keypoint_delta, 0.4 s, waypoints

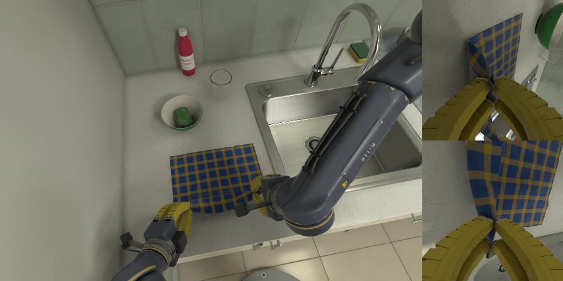R 110 637 207, -18 90 40, -15 -43 89, 2. L -101 636 163, 20 63 75, -18 -73 66, 0. Camera 719, -3 86 51, 100 4 0

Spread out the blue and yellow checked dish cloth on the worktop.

R504545446511500506509494513 L508535459501515486502513484
